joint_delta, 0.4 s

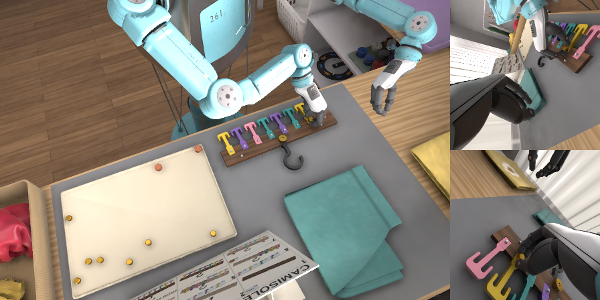R joints 59 2 -88 85 15 -95 100, 461 30 29, 0 0 -100, 95 -30 0, 13, tips 14 33 124, 24 61 125, 6 62 125. L joints 65 15 -38 50 86 -74 -106, 634 97 147, 44 -25 -86, 34 94 -10, 10, tips 15 -34 124, 21 -59 125, 4 -59 125. Torso joints 320. Base. Camera 651 -587 880, -34 35 -87, 77 63 -5

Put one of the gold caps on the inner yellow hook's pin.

R506504508519505483496501t500499500i500500500m500500500 L500500500500500500500501t500500500i500500500m500500500
